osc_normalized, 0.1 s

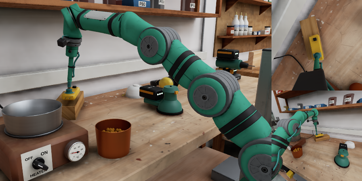R 145 -751 1006, 2 -20 -98, -70 70 -16, 0. Camera 648 138 1276, -69 -68 -25, -70 71 1

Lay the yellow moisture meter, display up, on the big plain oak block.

[0.004, -0.020, -0.013, 0.000, 0.000, 0.000, 1.00]
